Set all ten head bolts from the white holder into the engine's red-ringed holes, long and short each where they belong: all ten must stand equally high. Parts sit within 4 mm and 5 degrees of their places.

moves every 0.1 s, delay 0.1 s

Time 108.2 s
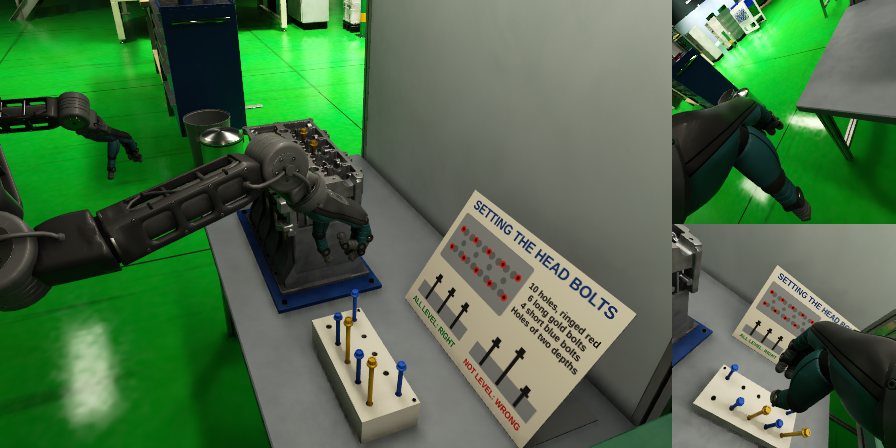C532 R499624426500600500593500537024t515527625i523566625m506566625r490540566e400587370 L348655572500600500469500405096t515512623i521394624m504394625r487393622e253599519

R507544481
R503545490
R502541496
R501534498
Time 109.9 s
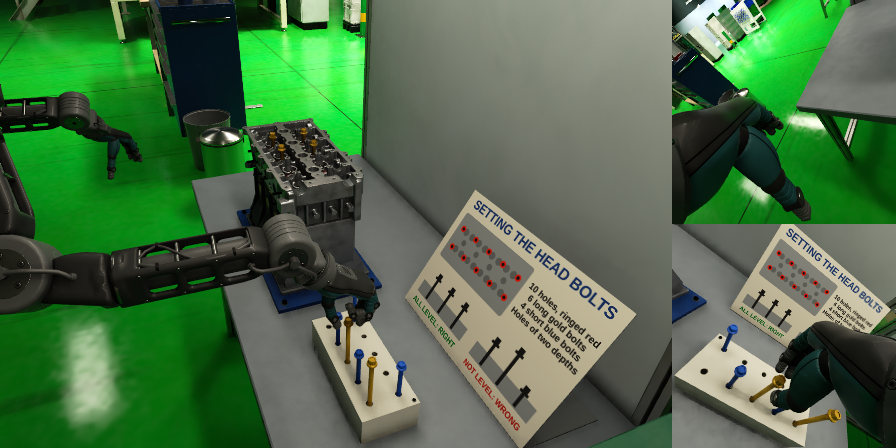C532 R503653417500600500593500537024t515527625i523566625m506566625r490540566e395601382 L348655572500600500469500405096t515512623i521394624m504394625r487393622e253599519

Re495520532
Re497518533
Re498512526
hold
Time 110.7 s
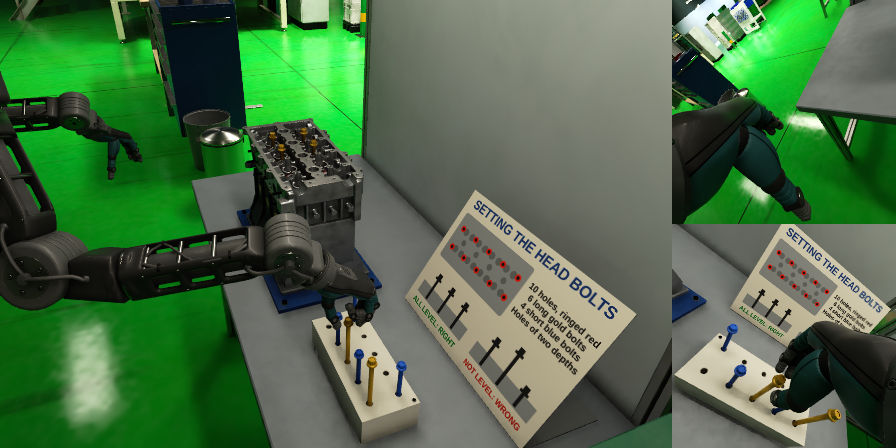C532 R503653417500600500593500537024t515527625i523566625m506566625r490540566e392611397 L348655572500600500469500405096t515512623i521394624m504394625r487393622e253599519

Ri500495500m500495500
Rt500505500i500495500m500495500
Rt500505500i500495500m500495500
Rt500505500i500495500m500495500
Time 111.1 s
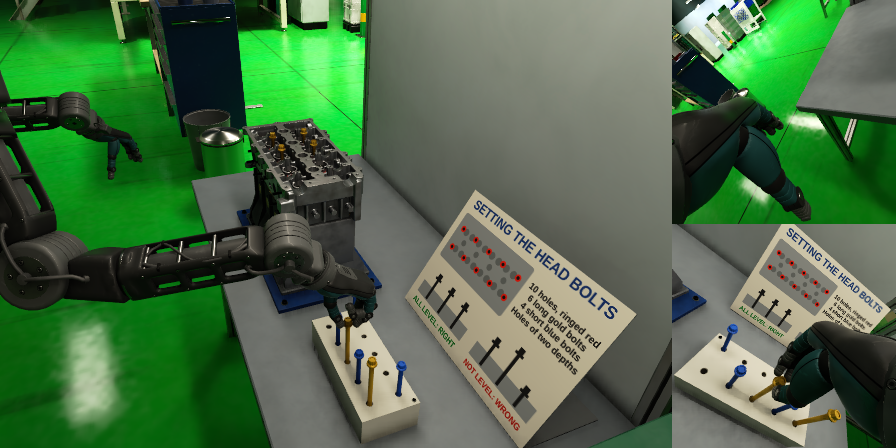C532 R503653417500600500593500537012t515533625i524560625m506560625r490540566e392611397 L348655572500600500469500405096t515512623i521394624m504394625r487393622e253599519

Rt500500499i500500499
Rt501507498i499497499m500498499
Rt501509497i499497499m500498498r500501498
Rr500500497
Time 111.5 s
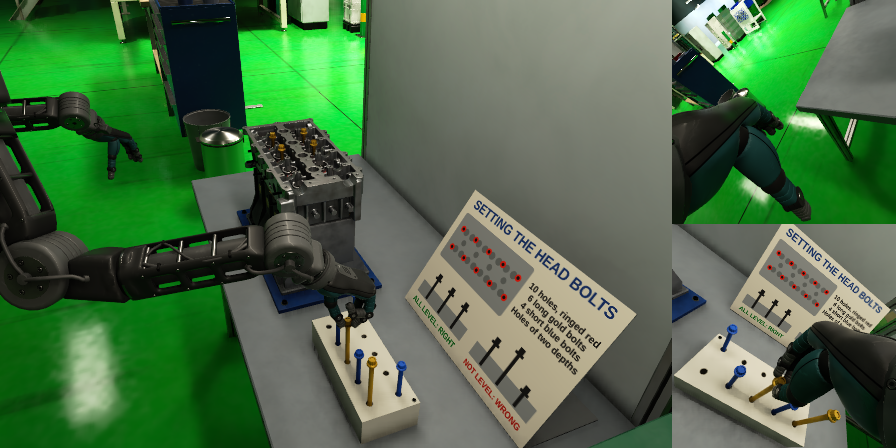C532 R503652417500600500593500537008t515535625i524558625m506557626r490540566e392611397 L348655572500600500469500405096t515512623i521394624m504394625r487393622e253599519

Ri500496499m500497499
Rt501508497i499495498m499495498r500500497
Rt501510497i499494498r500500497
Rt501511497m499495498
Rm500495498r500501497
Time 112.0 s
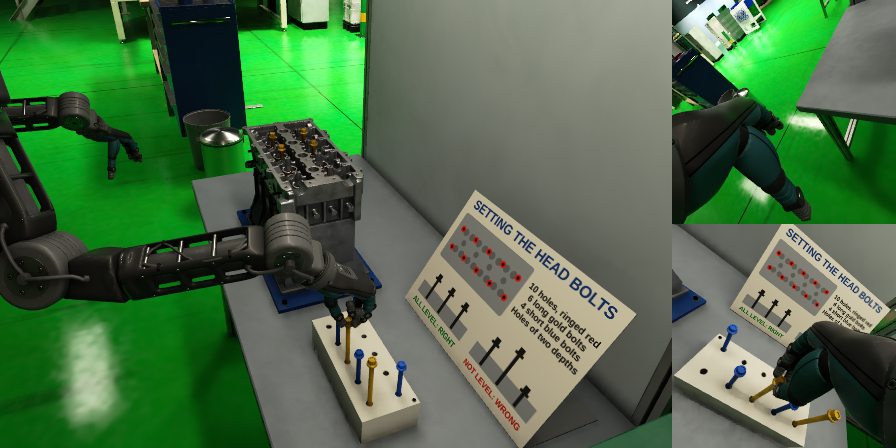C532 R503652417500600500593500537006t515536624i524557625m506557625r490540562e392611397 L348655572500600500469500405096t515512623i521394624m504394625r487393622e253599519

hold
Rt501511496i499494498r500501497
hold
Rm500494497r500501498
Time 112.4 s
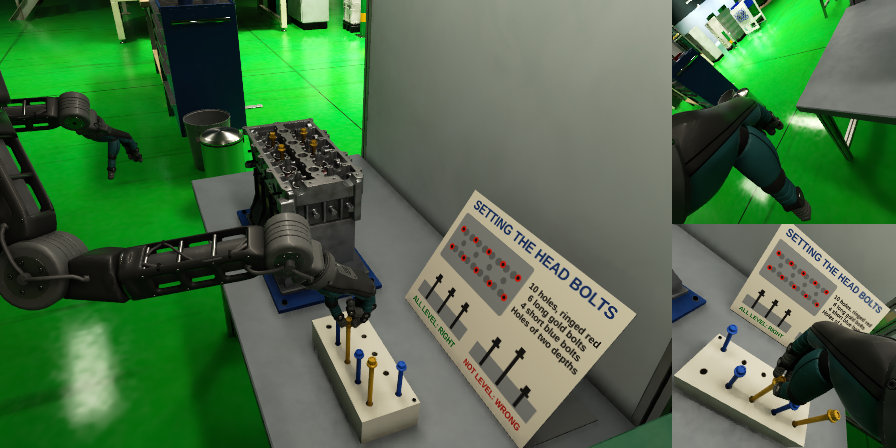C532 R503652417500600500593500537005t515537624i524557625m506557625r490541559e392611397 L348655572500600500469500405096t515512623i521394624m504394625r487393622e253599519

R500498500t501512496
R500495500i498493498r500501499
R500487500r500501499
R500479500
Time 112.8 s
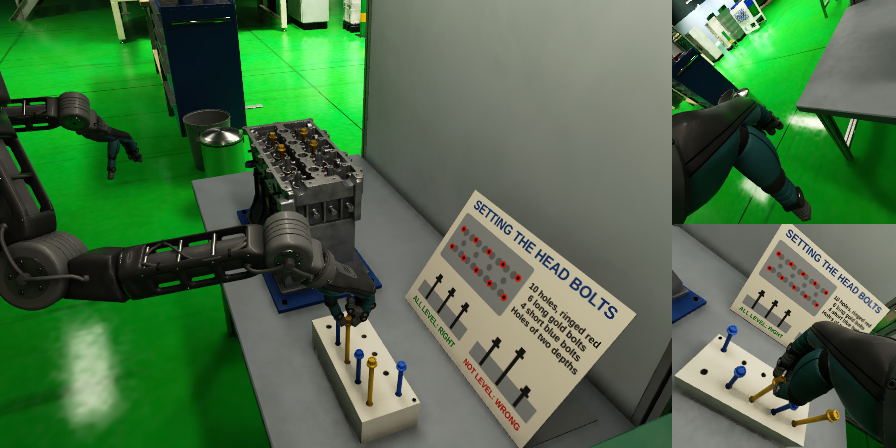C532 R503651417500600500593500537005t515537624i524557625m506557625r490543556e392611397 L348655572500600500469500405096t515512623i521394624m504394625r487393622e253599519

R500472500
R501466500t501513495i499493497
R501461501m500493496
R500457501
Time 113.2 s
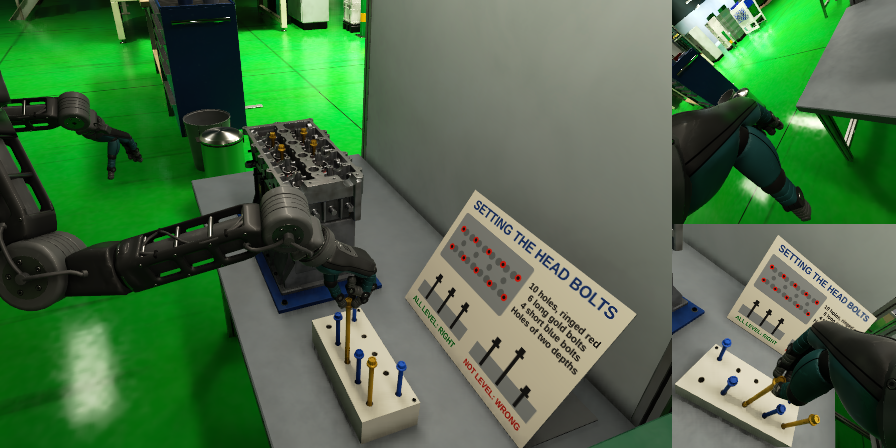C532 R503641417500600500593500537005t515537624i524557625m506557625r490543556e394609396 L348655572500600500469500405096t515512623i521394624m504394625r487393622e253599519

R499456504
R498457509
R498459517
R497462523
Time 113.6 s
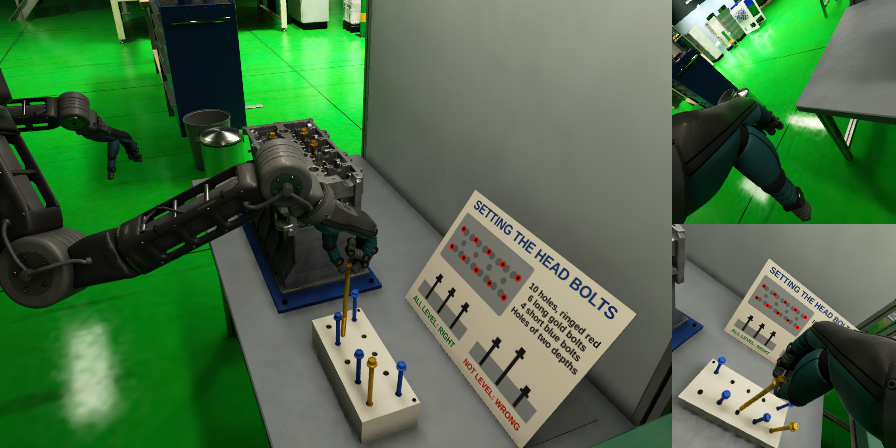C532 R502624418500600500593500537005t514538624i524557625m507557625r490543556e398607394 L348655572500600500469500405096t515512623i521394624m504394625r487393622e253599519

R497465527
R497468530
R497469531
R497468531
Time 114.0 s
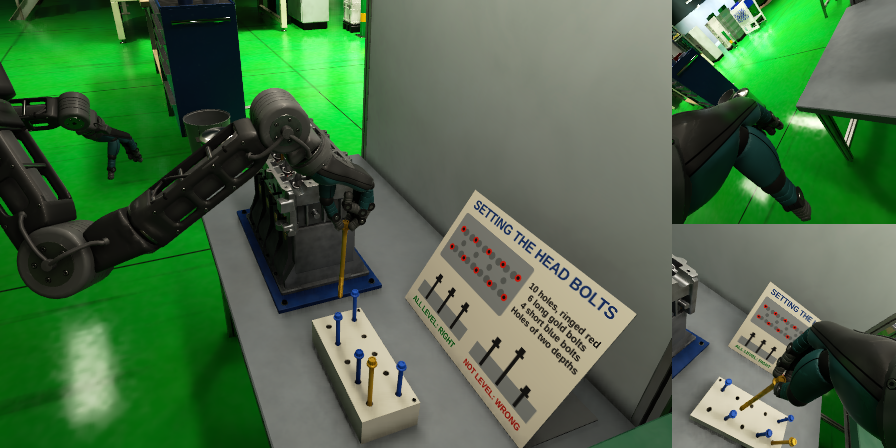C532 R501610429500600500593500537005t514538624i524557625m507557625r490543556e404604396 L348655572500600500469500405096t515512623i521394624m504394625r487393622e253599519

R496468530
R497467530
R497467531501500499500
R496467531t503512496m499492496
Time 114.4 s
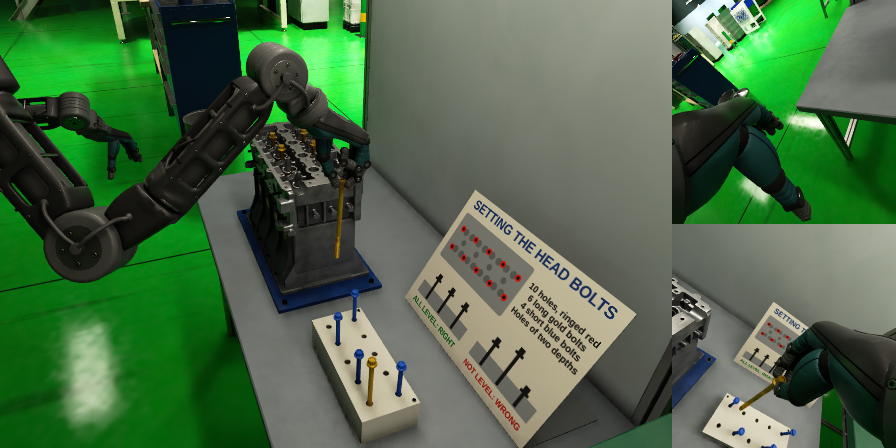C532 R500595443500600500593500537005t514538624i524557625m507557625r490543556e412600399 L348655572500600500469500405096t515512623i521394624m504394625r487393622e254599519

R495468531
R496469530
R497471531
R497473534500500499500
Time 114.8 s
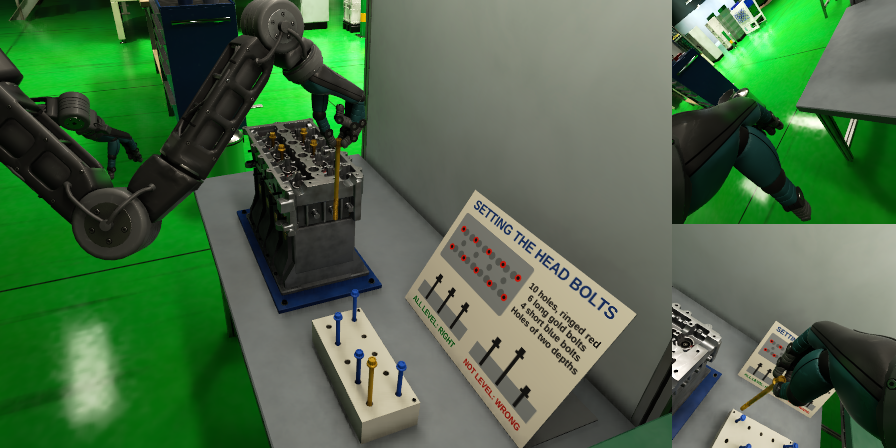C532 R498583454501600500593499537005t515538624i524557625m506557625r490543556e421595404 L348655572500600500469500405096t515512623i521394624m504394625r487393622e254599519

R496477537
R495482539
R495489541501500500500
R495494543
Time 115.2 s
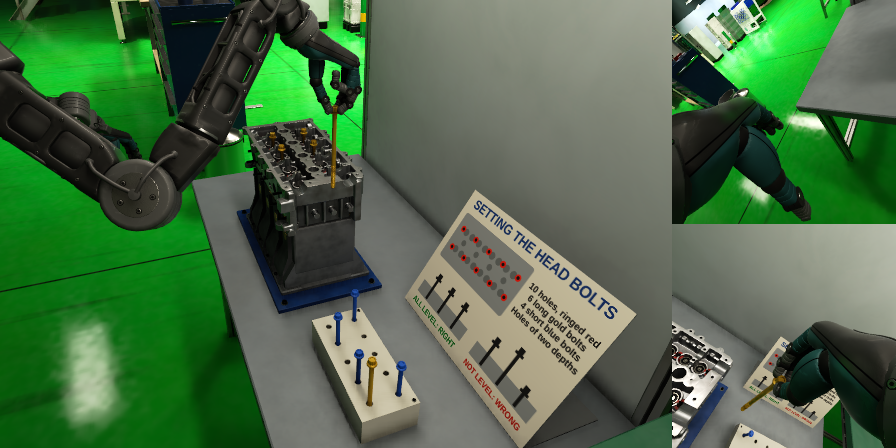C532 R496574469502600500593498537005t515538624i524557625m506557625r490543556e429587409 L348655572500600500469500405096t515512623i521394624m504394625r487393622e254599519

R495498544
R496499543
R496499543
R496499543
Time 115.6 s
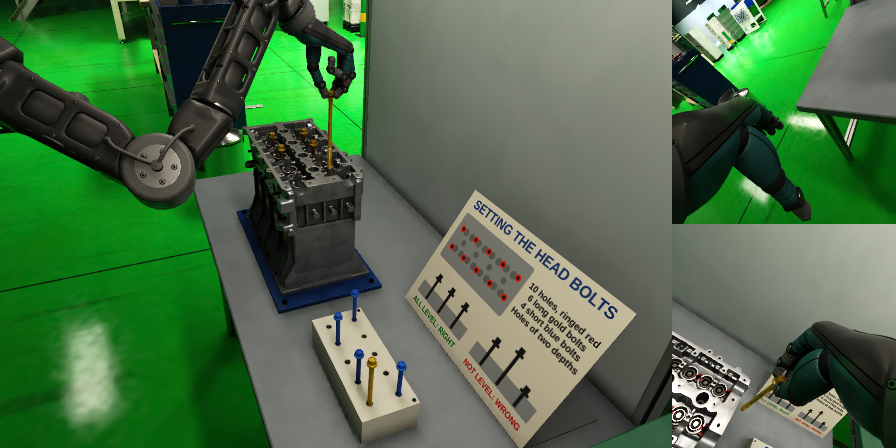C532 R494573488502600500593498537005t515538624i524557625m506557625r490543556e434581416 L348655572500600500469500405096t515512623i521394624m504394625r487393622e254599519

R495500544
R494500543
R494502541
R495505539
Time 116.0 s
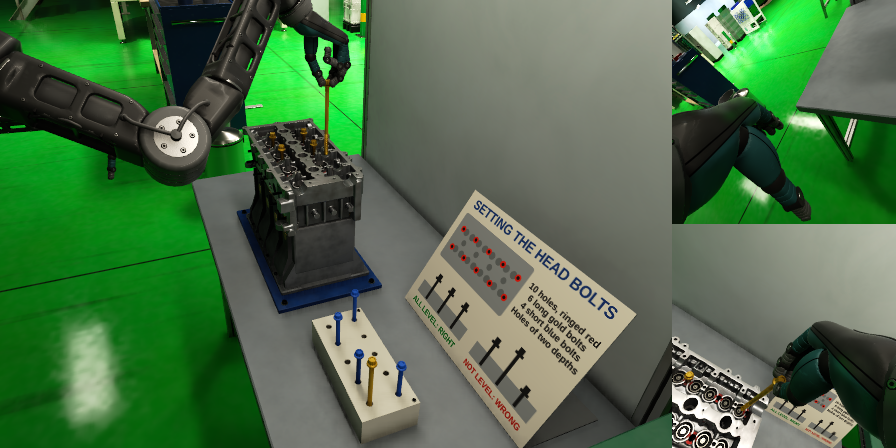C532 R492573506502600500593498537005t515538624i524557625m506557625r490543556e438575426 L348655572500600500469500405096t515512623i521394624m504394625r487393622e254599519

R496511531
R497518518
R497520507
R498515501
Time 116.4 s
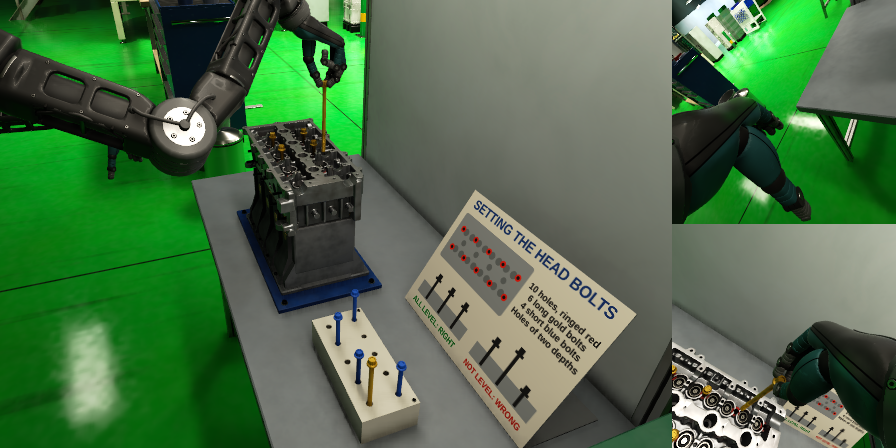C532 R491578517502600501593498537005t515538624i524557625m506557625r490543556e437575434 L348655572500600500469500405096t515512623i521394624m504394625r487393622e253599519

R500508500
hold
R500501500500500499500
hold
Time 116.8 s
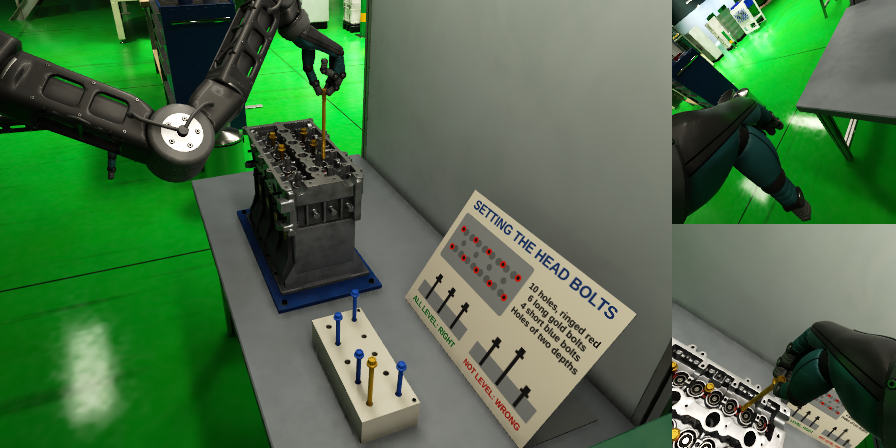C532 R490581517502600501593498537005t515538624i524557625m506557625r490543556e436577433 L348655572500600500469500405096t515512623i521394624m504394625r487393622e253599519

hold
R500501500
R500503500
R500505500t501512497i498492498
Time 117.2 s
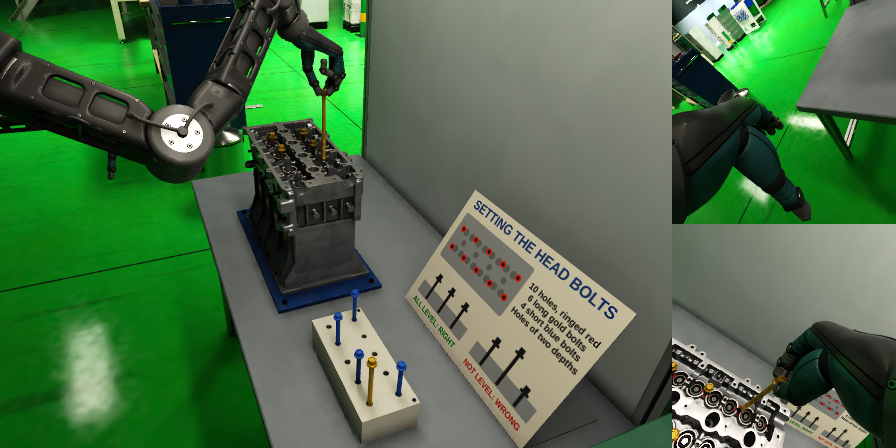C532 R490582517503600501593497537005t515538624i524557625m506557625r490543556e436578433 L348655572500600500469500405096t515512623i521394624m504394625r487393622e253599519

R500507500501500499500
R501509500
R500510500501500499500
R500507500500500499500
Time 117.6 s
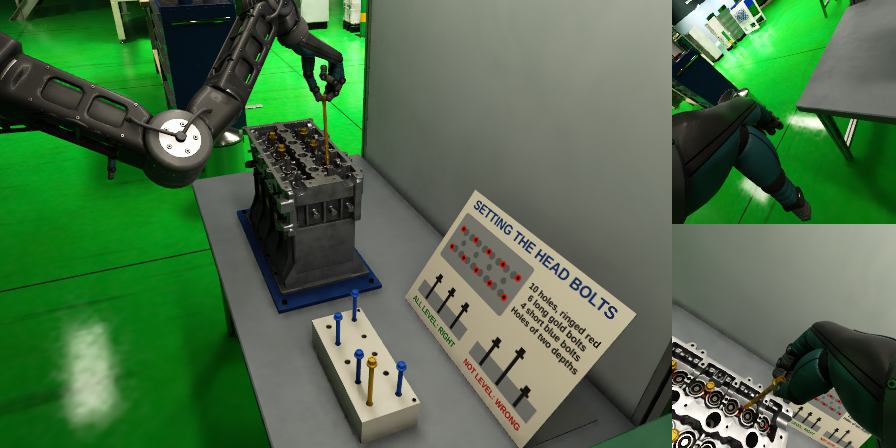C532 R490585517504600502593496537005t515537625i524556626m506557625r490543556e435579432 L348655572500600500469500405096t515512623i521394624m504394625r487393622e253599519

R500505500500500499500
hold
hold
hold
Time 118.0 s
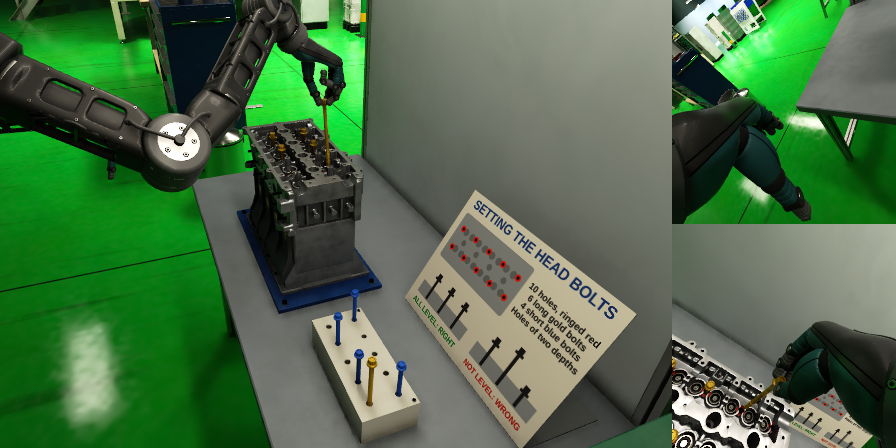C532 R490587517505600502593495537005t515537625i524556626m506557625r490543556e435580431 L348655572500600500469500405096t515512623i521394624m504394625r487393622e253599519

hold
R500500500500500501500
R500501499501500502500
R501501499501500503500
R501501500501500503500
R501501501
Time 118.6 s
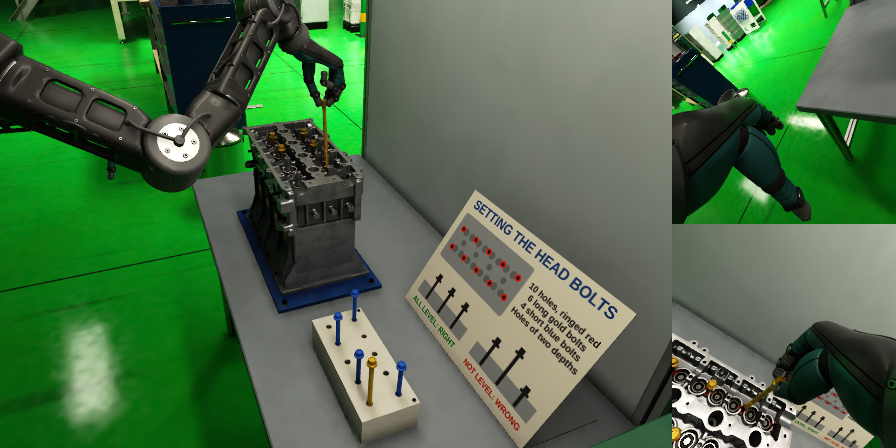C532 R490587517502600503593497537005t515537625i524556626m506557625r490543556e435580431 L348655572500600500469500405096t515512623i521394624m504394625r487393622e253599519

R501501500501500502500
R500501500
hold
hold
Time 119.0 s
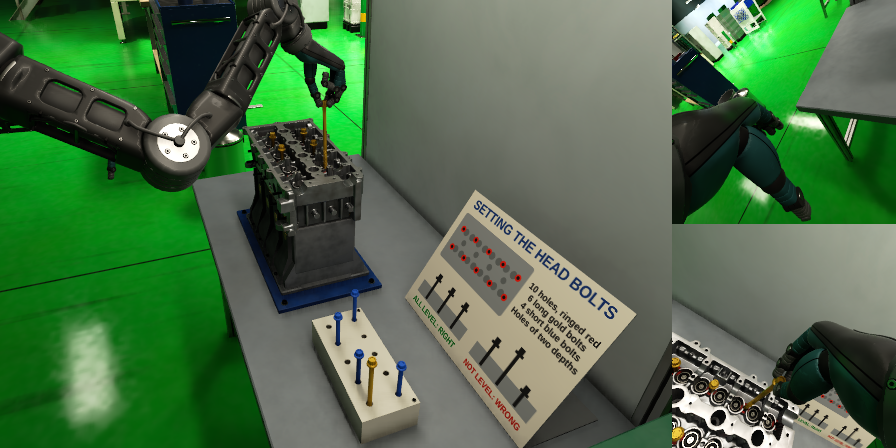C532 R490588517500600504593499537005t515537625i524556626m506557625r490543556e435581431 L348655572500600500469500405096t515512623i521394624m504394625r487393622e253599519

hold
R500501500
R500502500
R500504500
R500505500
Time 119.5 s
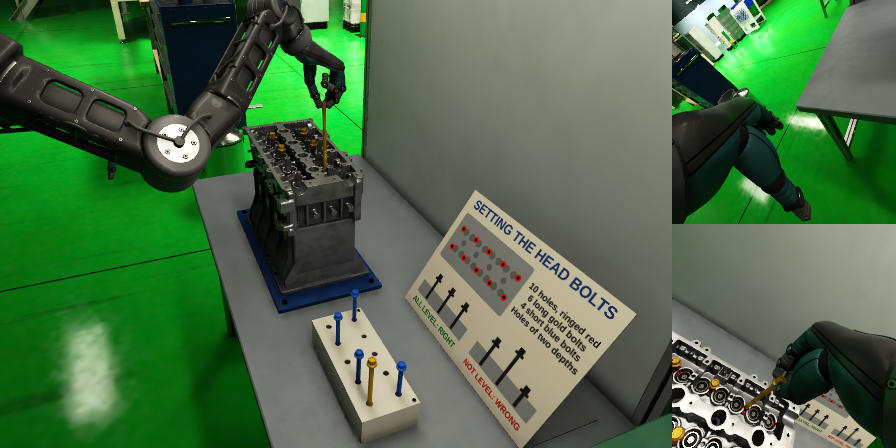C532 R490588517500600504593499537005t515537625i524556626m506557625r490543556e435581431 L348655572500600500469500405096t515512623i521394624m504394625r487393622e253599519

R500507500
R500507500
R500507500
R500505500500500501500
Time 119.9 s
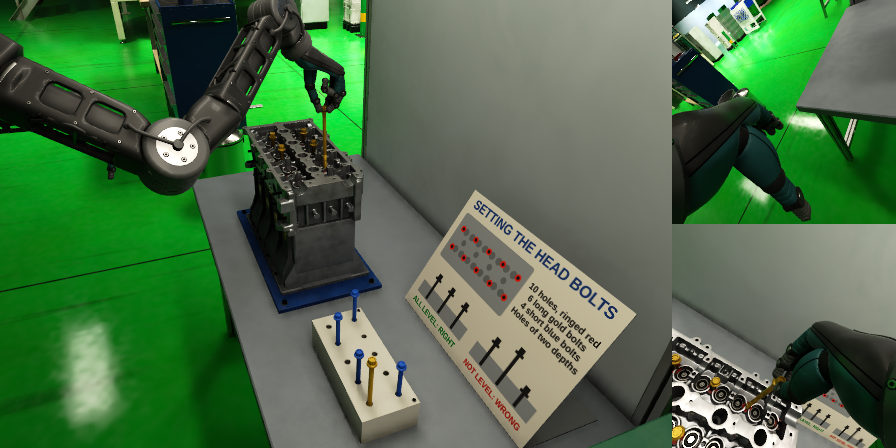C532 R490591517500600504593499537005t515537625i524556626m506557625r490543556e434582431 L348655572500600500469500405096t515512623i521394624m504394625r487393622e253599519

R500505500
R501504499
R501503499
hold
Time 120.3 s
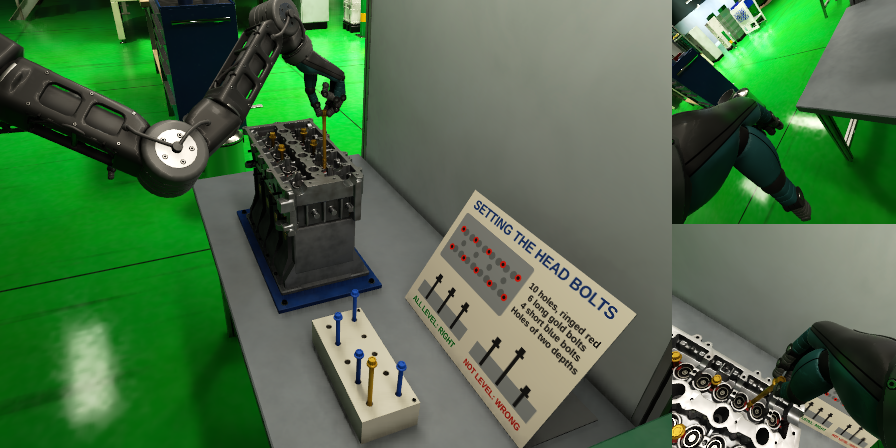C532 R490593517499600504593500537005t515537625i524556626m506557625r490543556e433583430 L348655572500600500469500405096t515512623i521394624m504394625r487393622e253599519

R500500500t503513495i498492496
hold
R500501500
R500505500
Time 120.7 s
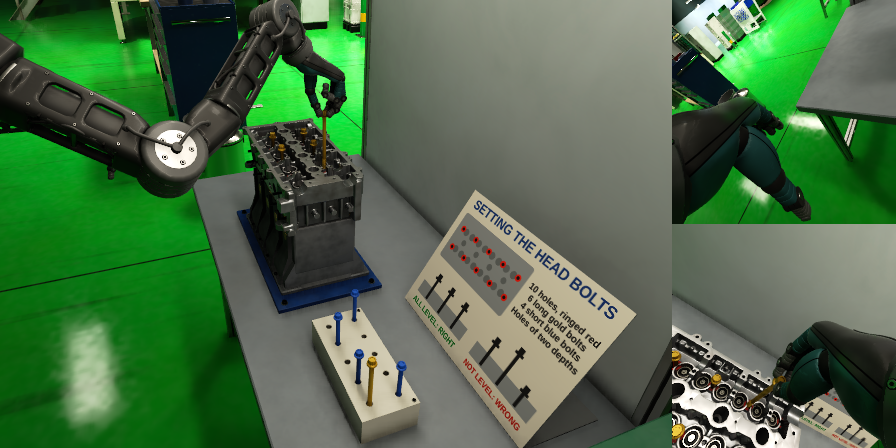C532 R490593517499600504593500537005t515537624i524556625m506557625r490543556e433583430 L348655572500600500469500405096t515512623i521394624m504394625r487393622e253599519

R500510500
R500515501
R500518501
R500520501
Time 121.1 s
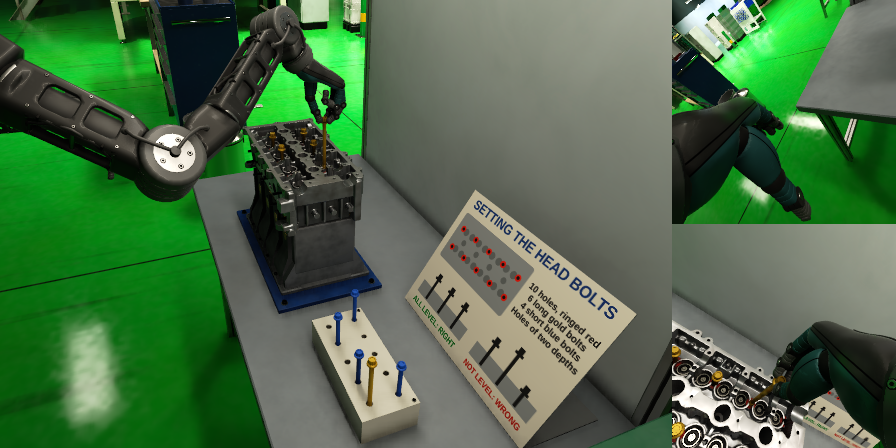C532 R491597517499600504593500537005t515537624i524556625m506557625r490543556e433584429 L348655572500600500469500405096t515512623i521394624m504394625r487393622e253599519

R500520500e497505494
R501518500
R501516499
R500514500
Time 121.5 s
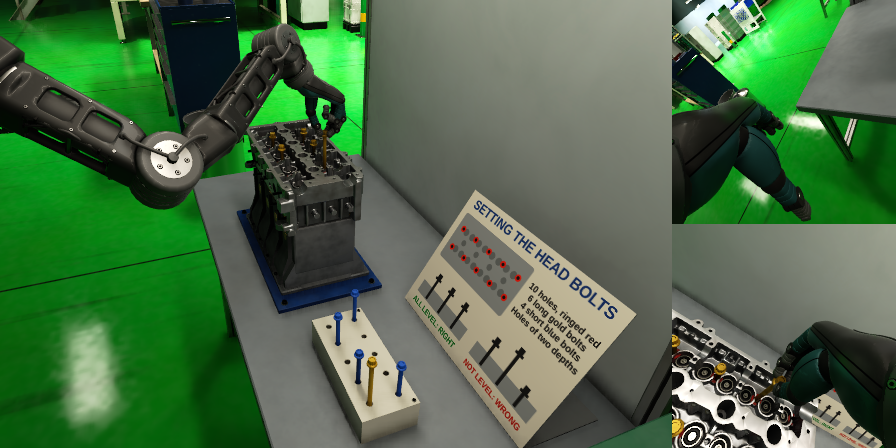C532 R491606517499600504593500537005t515537624i524556625m506557625r490543556e431586428 L348655572500600500469500405096t515512623i521394624m504394625r487393622e253599519

R499511500t501512496
R500509500
R500507500
R500506501
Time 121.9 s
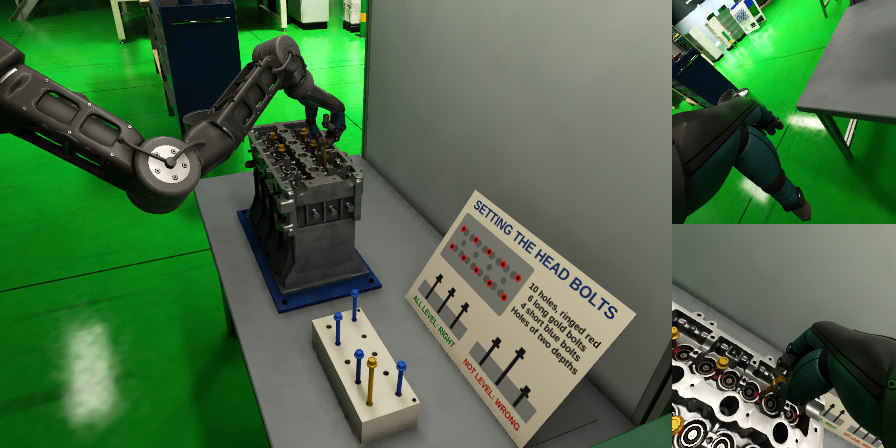C532 R491610517499600504593500537005t515537624i524556625m506557625r490543556e430588427 L348655572500600500469500405096t515512623i521394624m504394625r487393622e253599519

R500505501
hold
hold
hold
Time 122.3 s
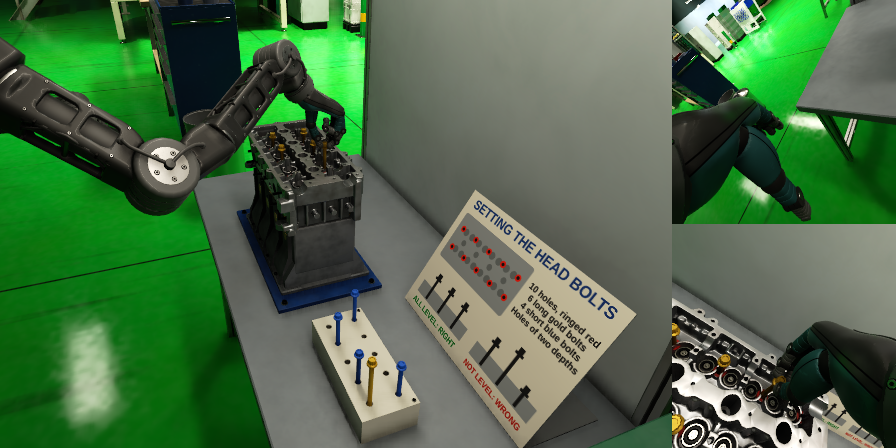C532 R491612517499600504593500537005t515537624i524556625m506557625r490543556e430589427 L348655572500600500469500405096t515512623i521394624m504394625r487393622e253599519

R500503500
R500506500
R500510500
R500512500
R500512500
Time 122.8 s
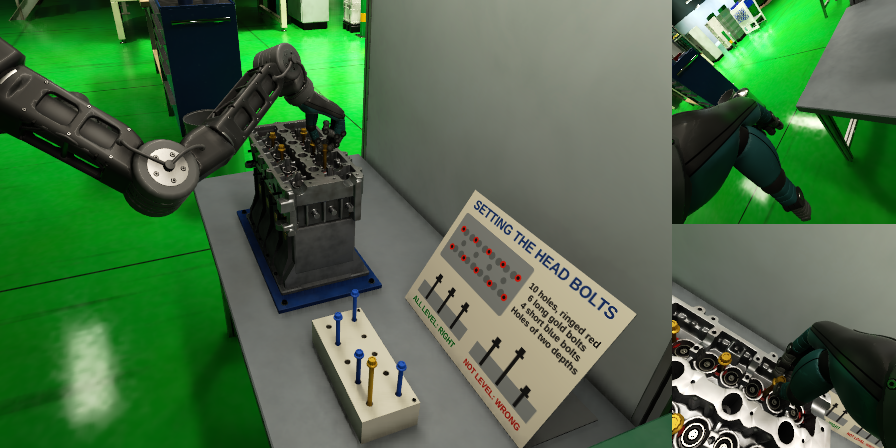C532 R491614517499600504593500537005t515537624i524556625m506557625r490543556e429589427 L348655572500600500469500405096t515512623i521394624m504394625r487393622e253599519

R500509500
hold
R500501500
hold
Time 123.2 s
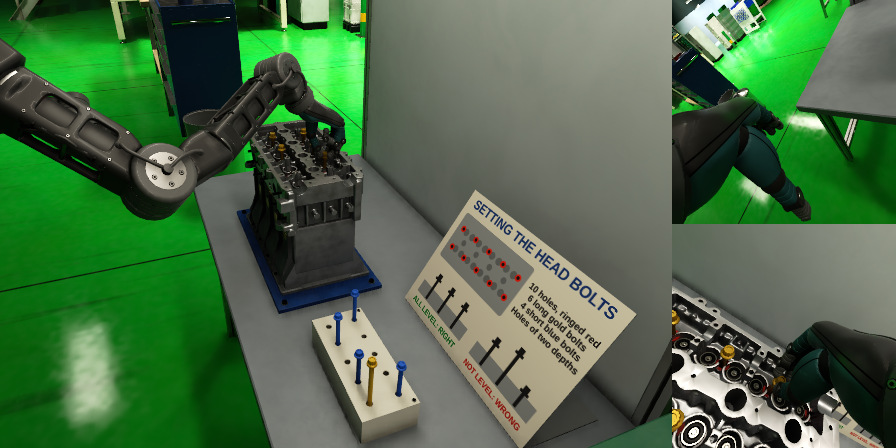C532 R491618517499600504593500537005t515537624i524556625m506557625r490543556e428590426 L348655572500600500469500405096t515512623i521394624m504394625r487393622e253599519

hold
R500500501t501506498i499496499m500496498
Rt500501500i500499500m500499500
Rt500498500i500502500m500502500
Rt500496500i500504500m500505500
Rt500492500i500509500m500509500r500499502
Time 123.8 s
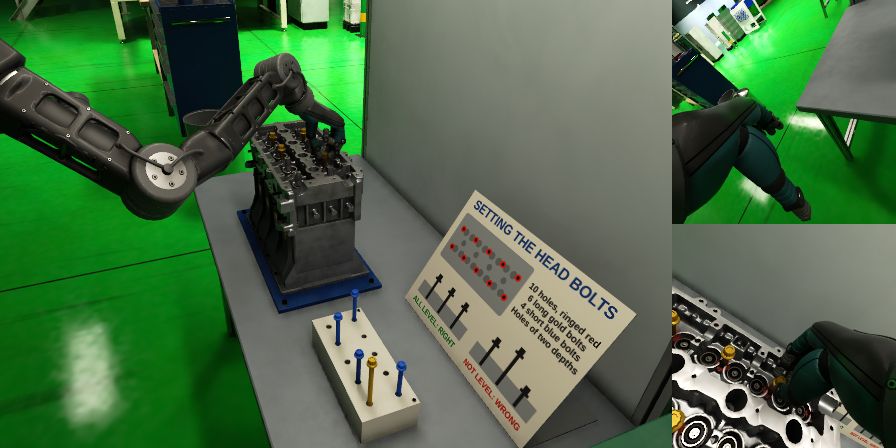C532 R491618517499600504593500537007t515536625i524557625m506557625r490543556e428591426 L348655572500600500469500405096t515512623i521394624m504394625r487393622e253599519

Rt500492500i500508500r500498506
Rt500495500i500505500r500497507
Rm500501500r500498506
Rr500499505
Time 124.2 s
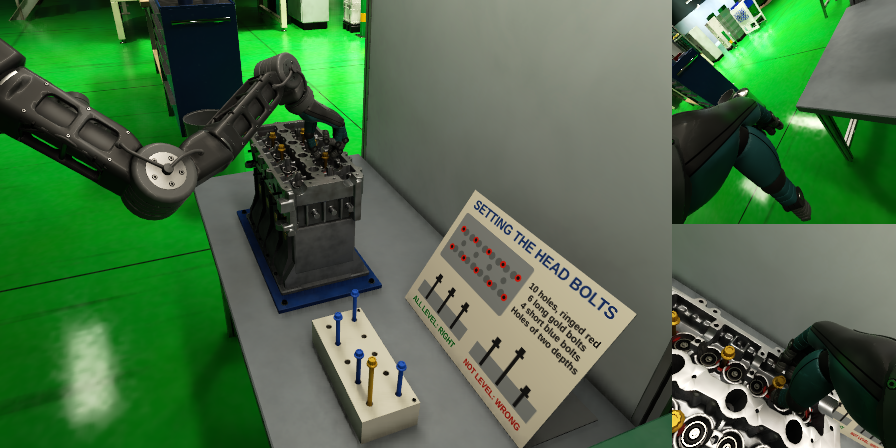C532 R491618517499600504593500537023t514528624i524566625m506566625r490541561e428591426 L348655572500600500469500405096t515512623i521394624m504394625r487393622e253599519

hold
Ri499500500
hold
hold
R500495500
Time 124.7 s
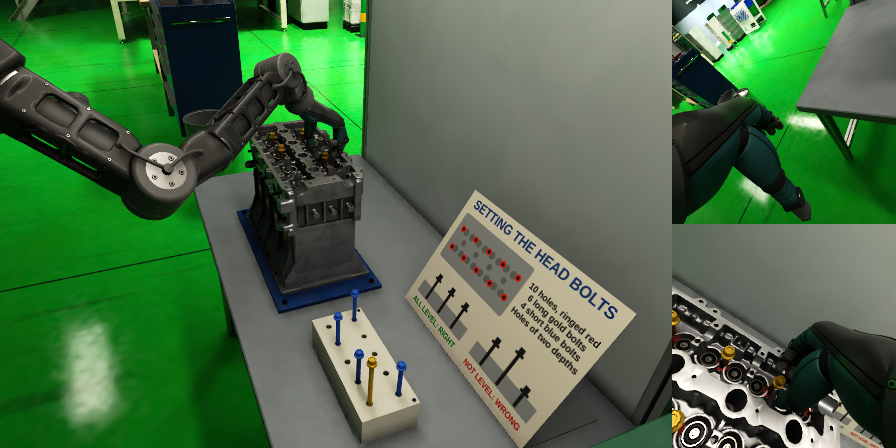C532 R491618517499600504593500537024t515527624i524566625m506566625r490540566e428591426 L348655572500600500469500405096t515512623i521394624m504394625r487393622e253599519

R500489499
R500480500
R500473499
R501464497
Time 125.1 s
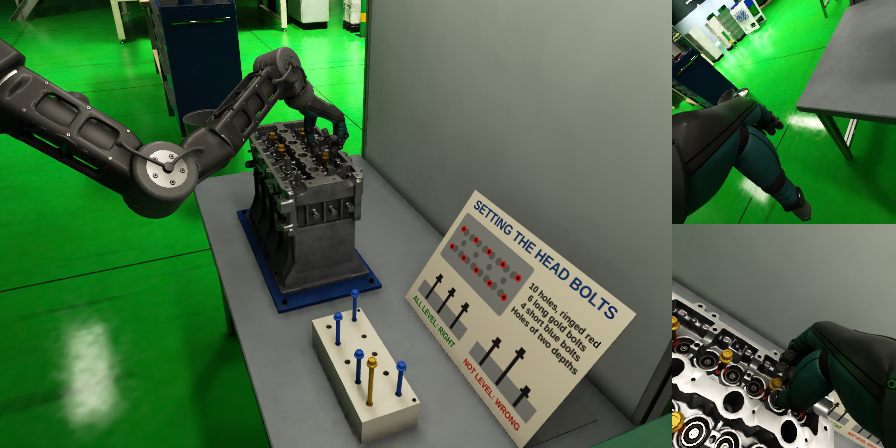C532 R490614517499600504593500537024t515527624i523566625m506566625r490540566e429589427 L348655572500600500469500405096t515512623i521394624m504394625r487393622e253599519

R502458493
R504456482
R505460470
R506469460
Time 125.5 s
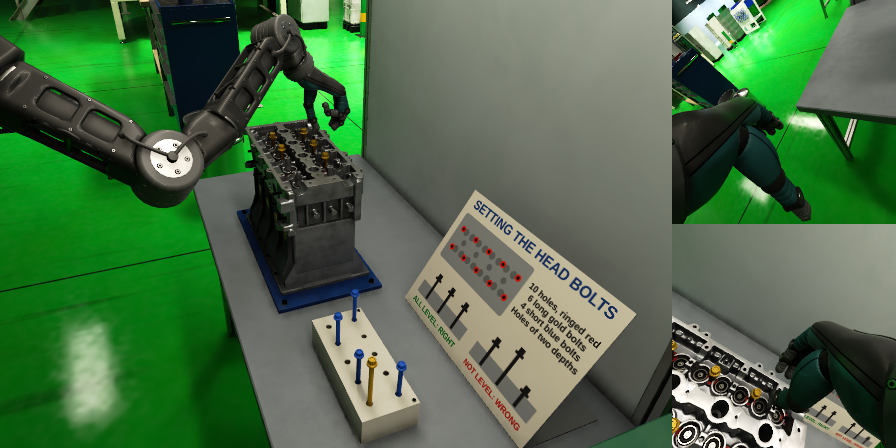C532 R491598514499600504593499537024t515528624i523566625m506566625r490540566e432585426 L348654572500600500469500405096t515512623i521394624m504394625r487393622e253599519

R507477456
R508481454499500500500
R508483453
R509486451
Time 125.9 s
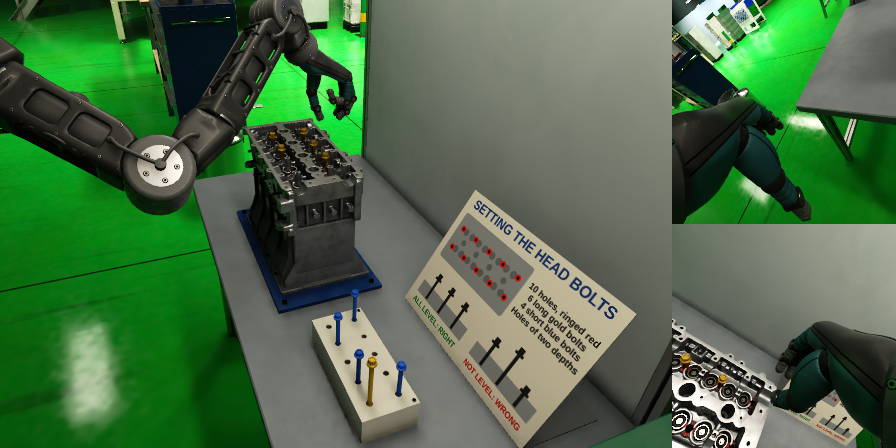C532 R494588499499600504593499537024t515528624i523566625m506566625r490540566e433583416 L348655572500600500469500405096t515512623i521394624m504394625r487393622e253599519

R509491449499500500500
R509496449
R509501450498500500500
R509508451
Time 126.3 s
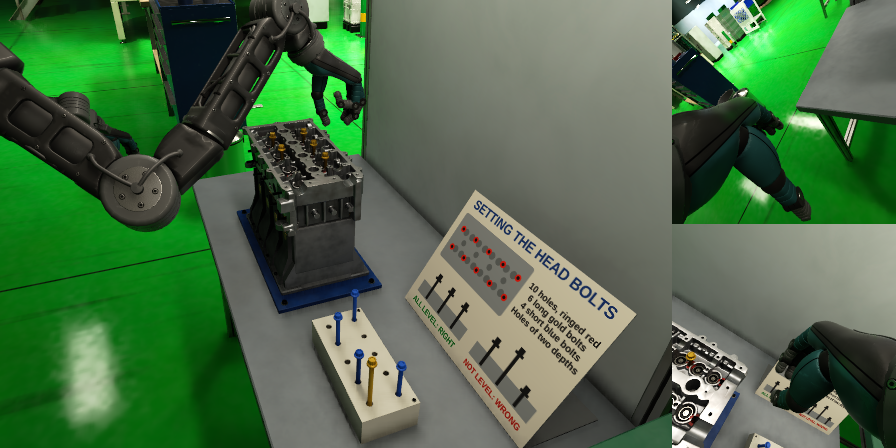C532 R498583476500600503593499537024t515528624i523566625m506566625r490540566e429586407 L348655572500600500469500405096t515512623i521394624m504394625r487393622e253599519

R509514452
R508520453499500500500e481513481
R507523455
R507524455
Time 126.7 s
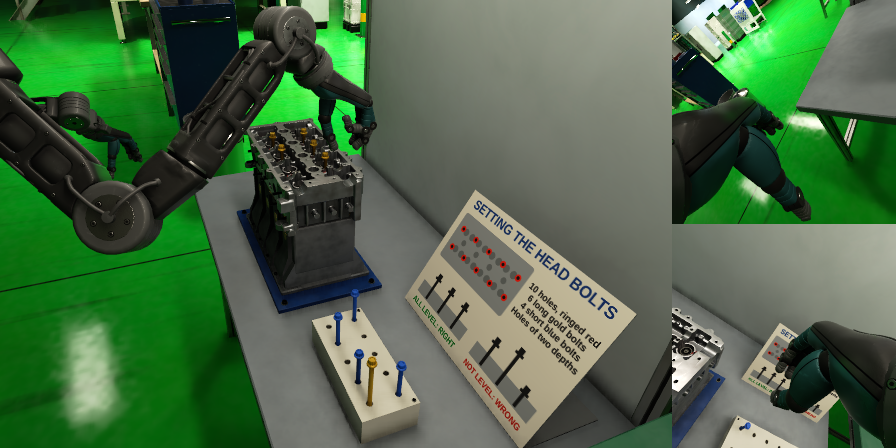C532 R501588456499600502593500537024t515528624i523566625m506566625r490540566e422592400 L348655572500600500469500405096t515512623i521394624m504394625r487393622e253599519

R507524454499500500500
R508524453
R508524453499500499500
R508523454499500499500
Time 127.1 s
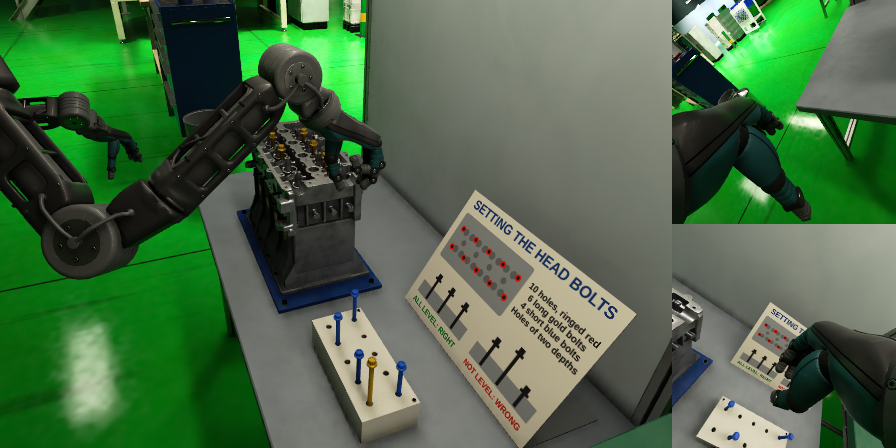C532 R504596440499600501593500537024t515528624i523566625m506566625r490540566e414597394 L348655572500600500469500405096t515512623i521394624m504394625r487393622e253599519

R507523454
R508523454
R508525454
R508526455
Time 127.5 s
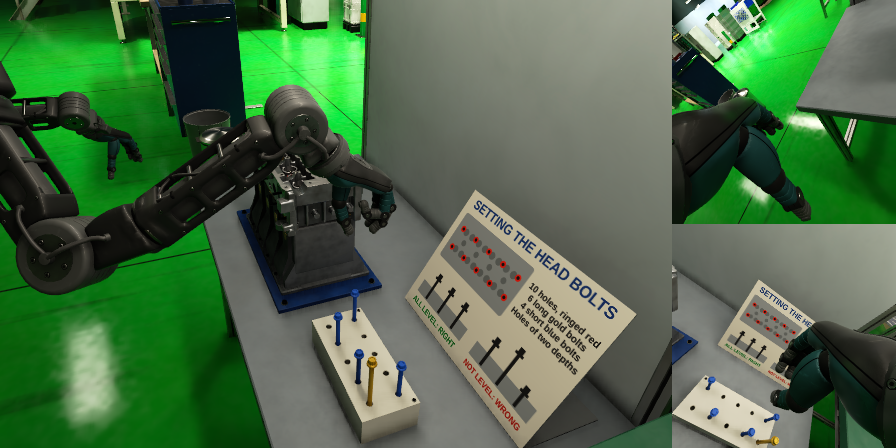C532 R508607418500600501593500537024t515528624i523566625m506566625r490540566e408599390 L348655572500600500469500405096t515512623i521394624m504394625r487393622e253599519

R507528458
R506532463
R505537469
R503544477
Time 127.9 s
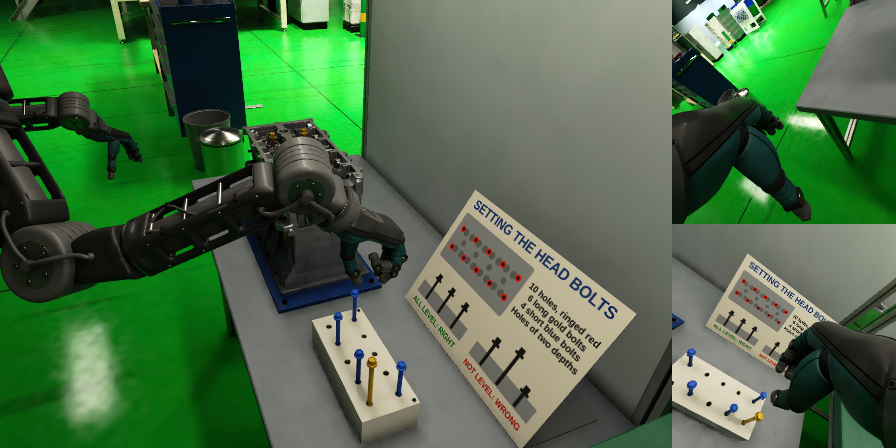C532 R511619401500600501593500537024t515528624i523566625m506566625r490540566e405599387 L348655572500600500469500405096t515512623i521394624m504394625r487393622e253599519

R502548484
R502548492
R502545496
R501539499
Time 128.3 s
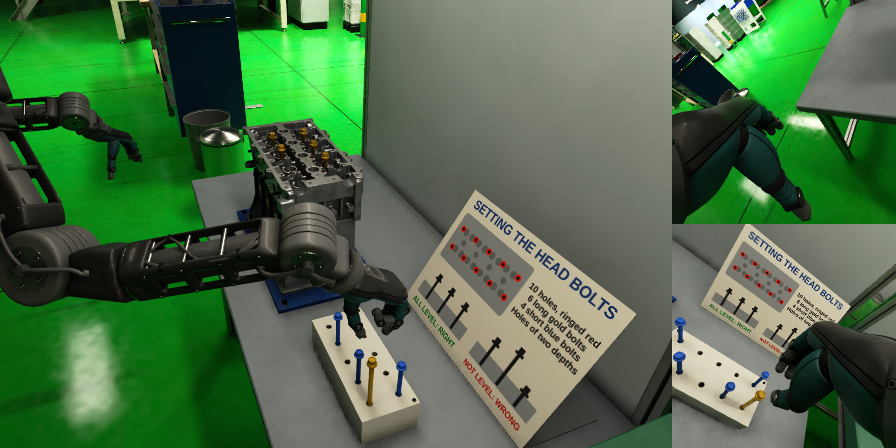C532 R512635394500600500593500537024t515528624i523566625m506566625r490540566e402601388 L348655572500600500469500405096t515512623i521394624m504394625r487393622e253599519

R500532500
R500521500
R500513501
R500506501
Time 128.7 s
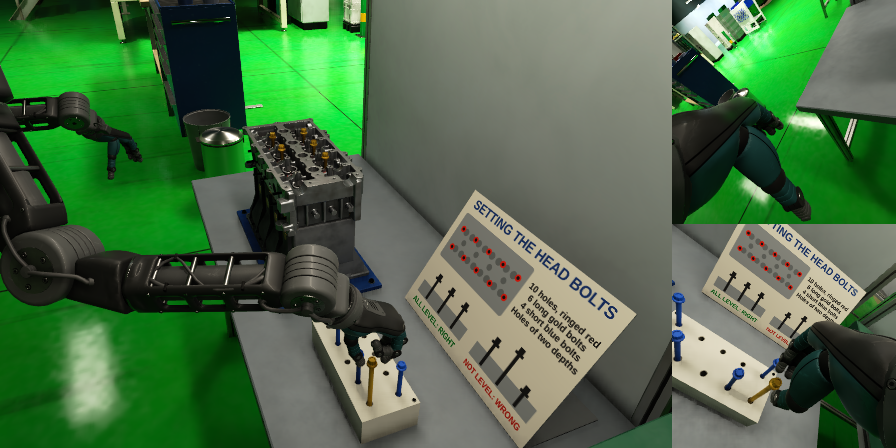C532 R512650393500600500593500537024t515528624i523566625m506566625r490540566e402603391 L348655572500600500469500405096t515512623i521394624m504394625r487393622e253599519

hold
hold
hold
Rt500505500i500496500m500495500
R499500500
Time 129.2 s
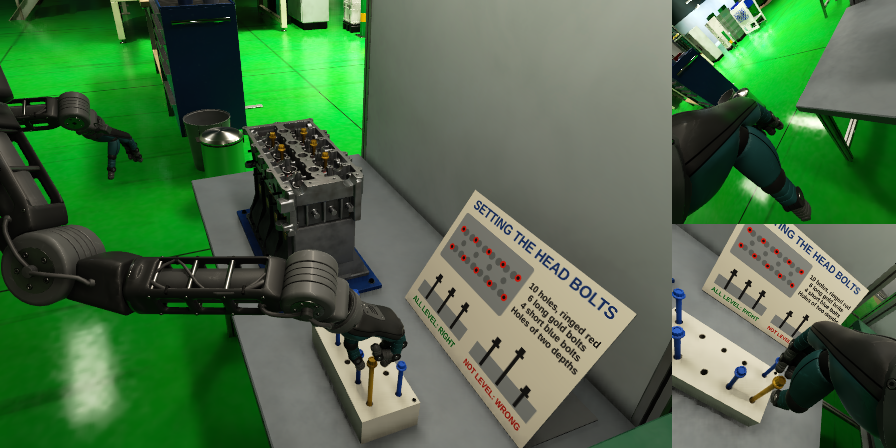C532 R512652394500600500593500537024t515528624i523566625m506566625r490540566e402603391 L348655572500600500469500405096t515512623i521394624m504394625r487393622e253599519

Rt500505500i500496500m500495500
Rt500504500i500496500m500495500
Rt500504500i500496500m500495500
Rt500504500i500496500m500495500
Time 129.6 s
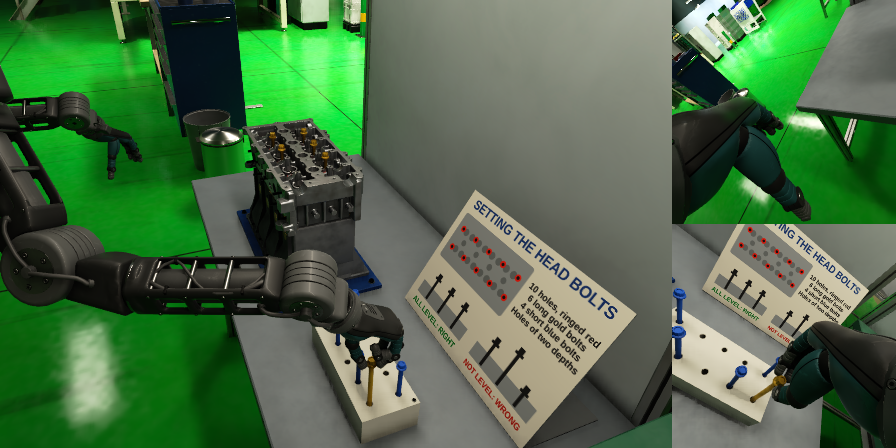C532 R512652394500600500593500537013t515533624i523561625m506560625r490540566e401604391 L348655572500600500469500405096t515512623i521394624m504394625r487393622e253599519

Rt500505500i500495500m500494500
Rt500501500i500499500m500499500
Rt501506498i500498499m500498498
Rt501512496i499497498m500496497r500500497
Rt501515494i499494497m500493496
